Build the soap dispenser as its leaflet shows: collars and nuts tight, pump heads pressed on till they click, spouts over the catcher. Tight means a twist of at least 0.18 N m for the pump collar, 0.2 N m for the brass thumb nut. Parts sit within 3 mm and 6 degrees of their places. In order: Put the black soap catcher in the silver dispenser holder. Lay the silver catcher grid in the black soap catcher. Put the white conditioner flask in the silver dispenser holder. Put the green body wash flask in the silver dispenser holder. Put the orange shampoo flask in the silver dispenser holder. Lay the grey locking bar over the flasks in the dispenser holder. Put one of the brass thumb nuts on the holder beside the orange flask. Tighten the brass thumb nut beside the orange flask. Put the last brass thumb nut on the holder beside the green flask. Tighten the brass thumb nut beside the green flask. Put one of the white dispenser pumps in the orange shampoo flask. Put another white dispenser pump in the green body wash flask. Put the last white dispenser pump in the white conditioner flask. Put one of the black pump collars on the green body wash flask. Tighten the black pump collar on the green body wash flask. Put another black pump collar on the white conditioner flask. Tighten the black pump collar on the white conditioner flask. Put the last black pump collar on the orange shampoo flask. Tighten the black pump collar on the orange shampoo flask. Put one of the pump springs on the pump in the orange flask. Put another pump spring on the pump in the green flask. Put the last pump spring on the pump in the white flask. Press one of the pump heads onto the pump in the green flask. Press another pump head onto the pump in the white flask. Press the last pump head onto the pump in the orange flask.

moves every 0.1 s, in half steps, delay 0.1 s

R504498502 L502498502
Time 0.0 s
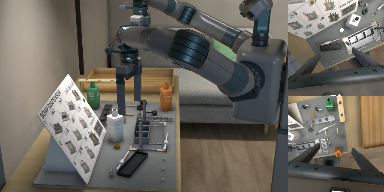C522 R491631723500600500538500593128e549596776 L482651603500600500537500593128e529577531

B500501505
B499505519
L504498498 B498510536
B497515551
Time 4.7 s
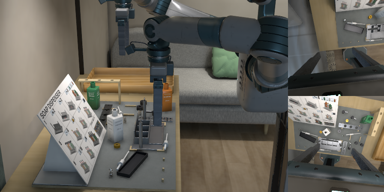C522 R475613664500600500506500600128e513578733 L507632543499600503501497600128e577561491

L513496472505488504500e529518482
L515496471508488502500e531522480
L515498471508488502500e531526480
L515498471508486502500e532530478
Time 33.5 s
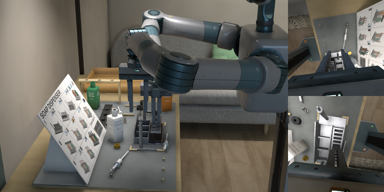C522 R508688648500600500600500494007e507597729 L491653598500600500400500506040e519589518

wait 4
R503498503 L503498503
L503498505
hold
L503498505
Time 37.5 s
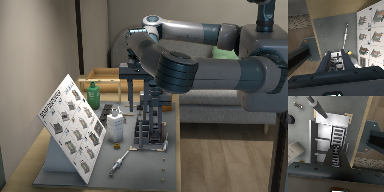C522 R507698648500600499600500494019e506604729 L491653598500600500400500506040e519589519

R501420504499502502500
R491412516500504500504e514442521
R470418537500506500500
R445430563500506500505
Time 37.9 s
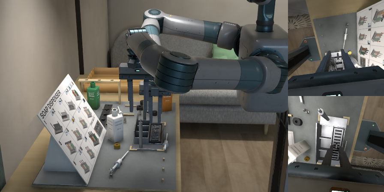C522 R506686649500600499600500493023e508597731 L491653598500600500400500506040e519589518

R427444582500506500500
R416456596500506500505
R412464603502508501500
R410468602502508501505
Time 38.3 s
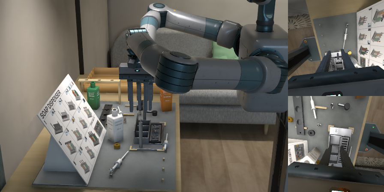C522 R494677662500600499599500489033e513591742 L491653598500600500400500506040e519589518

R408470602502508501500
R409470600502506501505e526496546 L497498510499494502503
R411470600502506501500e522494536 L487500528499486502500
R410470602502506501505 L473504554500474500507
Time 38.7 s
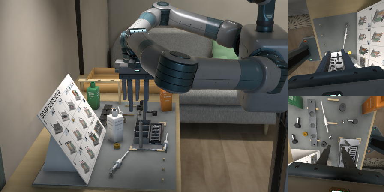C522 R479672678500600499599500485043e518591752 L490653599500600500400500504043e519589519

R408472604502506501500 L457510581500462500500
R408474604502506501505 L444514600500452500507
R408474604501508502500 L438516613499446502500e440494615
R408474602501508502505 L437516619499444502506e444494621
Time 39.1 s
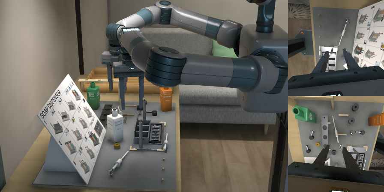C522 R461667697501600500598499481053e521591757 L481655614501600500402501479055e510588534

R410472598501508502500 L437514619499442502500
R413472595502506501505 L437516617501444502505
R414474591502506501500 L437518612501446502500
R419478588502506501503 L446524594501454502500
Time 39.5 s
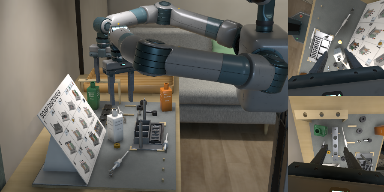C522 R448664711501600500597499478063e520592757 L472657631501600500412500453066e503587549

R422482585501506502500 L461530567501466502500
R434490574 L477526541501478502500
R448502553501504502500 L490516518
R467506532 L498506506501496502505
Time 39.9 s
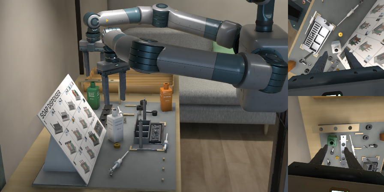C522 R435661724501600499597499475066e517593752 L465662642501600500423500437066e499590564

R485506516
R496502505504500501505
L502498499500500500497
R502498499502500501497
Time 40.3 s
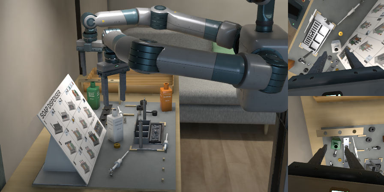C522 R432663728500600500597500474071e515595749 L465663643500600500423500436069e499590564

hold
hold
R503498497
hold
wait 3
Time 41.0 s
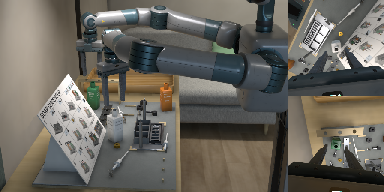C522 R432663728500600501597500474068e515595749 L465663643500600500423500436068e499590565

L503498497
R504496495 L502498494
hold
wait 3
L503514497
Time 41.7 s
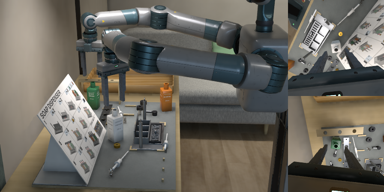C522 R432662727500600501597500474068e515595748 L465663642500600500423500436068e499590564

L501532496
L502558494
L501576496
L501580496
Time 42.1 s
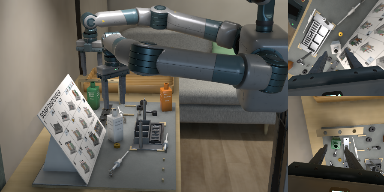C522 R432662727500600500597500474068e515595748 L465667642500600500423500436068e499593564

L501574496
L502558499
L504544499
L504526499
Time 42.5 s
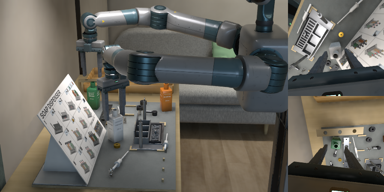C522 R432663727500600501597500474068e515595748 L465679642500600500423500436068e498600564

L502512499
hold
hold
L502498499502500501460
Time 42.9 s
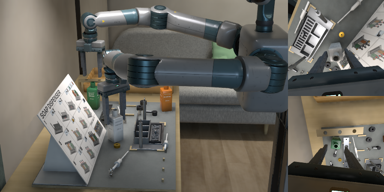C522 R432662727500600500597500474068e515595749 L465683642500600500423500436068e497602564

L502498499502500501460
L502498499500500500460
L502498499500500500490
L502498499500500500490
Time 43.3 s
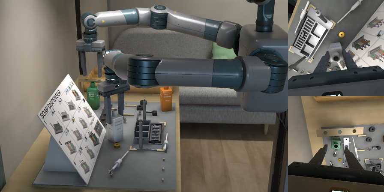C522 R432662727500600501597500474068e515595749 L465683642500600500423500436050e497602564

L502498499500500500490
hold
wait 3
L502476499e501486502
L502450499500504500500e503470503
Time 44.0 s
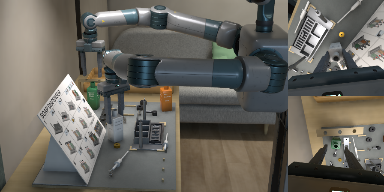C522 R432662727500600500597500474068e515595748 L465683642500600500423500436050e497602564

L502412499501522502500
L512386502500542500500
L543388509500562500500
L578406518500574500500
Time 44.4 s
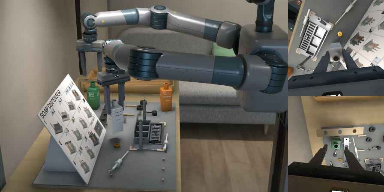C522 R432662727500600501597500474068e515595749 L466670642500600500415500447050e498596563

L608438524500576500500
L621464528500570500500
L616484525501560498500
L600498520501548498500
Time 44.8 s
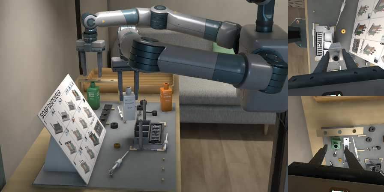C522 R432662727500600500597500474068e515595748 L482660646499600500401499486050e500589563

L571508513501534498500
L546516508501520498500e497508510
L522514503500510500500
hold
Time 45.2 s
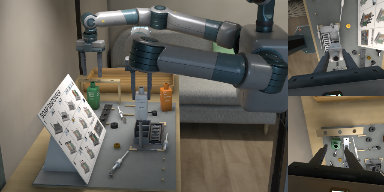C522 R432662727500600500597500474068e515595748 L493662648500600500400500505050e500589564

hold
L504496499
hold
hold
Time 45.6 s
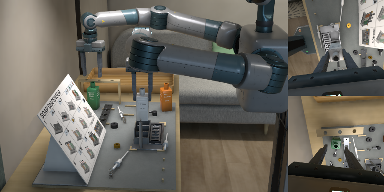C522 R432662727500600500597500474068e515595748 L494662649500600500400500506050e500589564

L505498497
L507504496
L507518496
L505532497
L501542498
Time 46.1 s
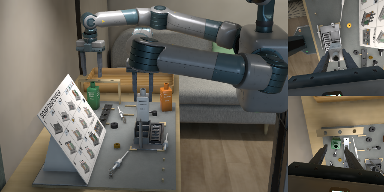C522 R432662727500600500597500474068e515595748 L494663649499600501400499506050e499590564

L498546499
L498538499
L501530498
L501522498
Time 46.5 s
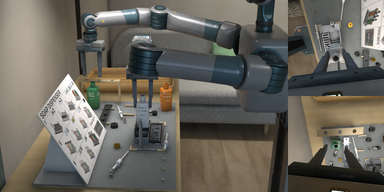C522 R432663727500600500597500474068e515595748 L494672649500600500400500506050e498595564

L503518497
L502512499
hold
hold
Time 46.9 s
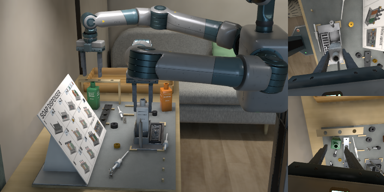C522 R432662727500600500597500474068e515595748 L494675648500600501400500506050e498597564

hold
hold
L502510499
L502524499
L502532499
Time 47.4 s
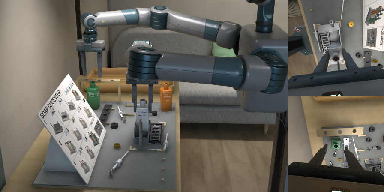C522 R432662727500600500597500474068e515595748 L494675649500600500400500506050e498597564

L502526499
L502516499
L502510499
hold
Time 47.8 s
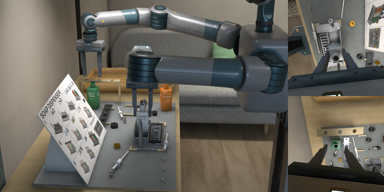C522 R432663727500600500597500474068e515595748 L494680649500600500400500506050e497600565

hold
hold
R503514497 L502500499500500500514
R503532497499498502500 L502500499500500500513
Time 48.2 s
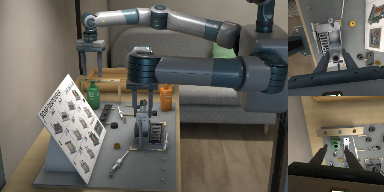C522 R432663727500600500597500474068e515595748 L494681649500600500400500506063e497601565

R505558497499496502500
R505576497 L502496499
R505580497500496500500 L502476499
R504574499 L503454497
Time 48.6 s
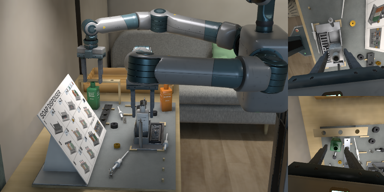C522 R432674727500600500597500476068e515601750 L494680649500600500400500506063e497600565

R503558497 L501438498
R503544497 L502436499
R503526497 L502452499e504472499
Le502484501
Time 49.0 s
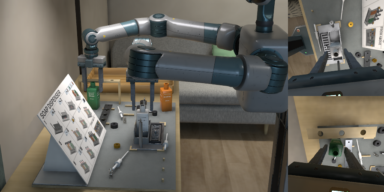C522 R432682727500600500597500476068e514605750 L494672649499600500400499506063e498596564

R502502499
hold
hold
R502496499500500500460
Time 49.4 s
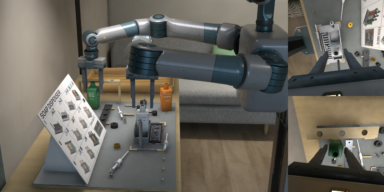C522 R432683727500600500597500476068e514606750 L494670649500600500400500506063e498594564

R502496499500500500460
R502496499500500500460
R505496497500500500490
R505496497500500500490
R504496499500500500490
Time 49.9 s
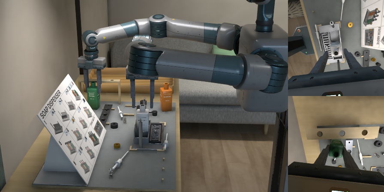C522 R432683727500600500597500476050e514606750 L494670649500600500400500506063e498594564

R502496499
hold
hold
hold
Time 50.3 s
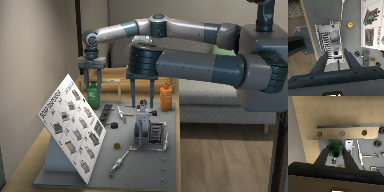C522 R432683727500600500597500476050e514606750 L494670649500600500400500506063e498594564

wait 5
R507476492 L505484483
R515456484 L512470462
R537438461499498502500e512460516 L522458427
R560430439499496502500e518450524 L535456398
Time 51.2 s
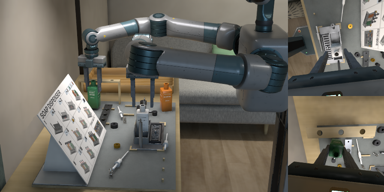C522 R433680726500600500597500476050e515604751 L494668646500600500400500506063e499593562

R579430419500494500500 L542456377
R590434410501494498500 L545458367
R591440406501494498500 L546460363e557484369
R593444407501494498500 L546462363e565486367
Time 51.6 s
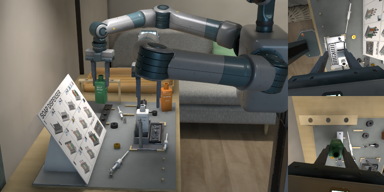C522 R445669713499600500598501479050e519596756 L501661626499600501400499506063e505589544

R591444407498494499500 L546464363e573492370
R594446405498494499500 L546466370e577498377
R592446405499494498500 L538470390499500498500e570500400
R592446405499494498500 L529476417
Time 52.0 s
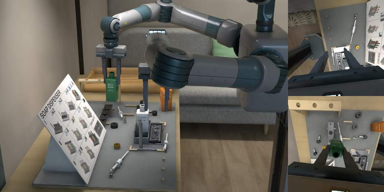C522 R460661698499600500598501483050e522589758 L508655605499600501400499506063e517587523

R592446405501492498500 L518484449
R593444407
R595446408501494498500
R592444409498494499500e493456460
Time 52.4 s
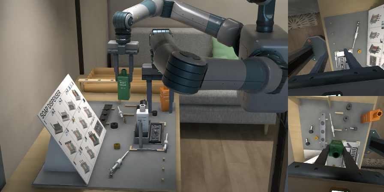C522 R476651681499600501599501486050e522580753 L510653596500600501400500506063e525587513

R593450407498492499500e493454456
R589458412498492499500e491458453
R577492425
R557530444501494498500
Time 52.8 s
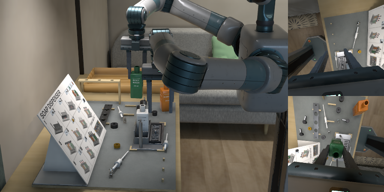C522 R489645668499600500600501490050e521574748 L510653596500600500400500506063e525587513

R533566466501494498500
R517584484
R506572495498496499500
R504552501
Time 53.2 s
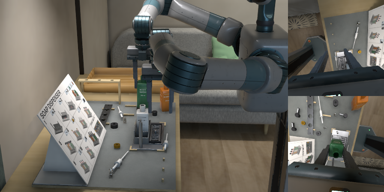C522 R495656663500600501600500493050e518577744 L510653596500600500400500506063e524587513

R504530501
R504520501
R504510501
hold
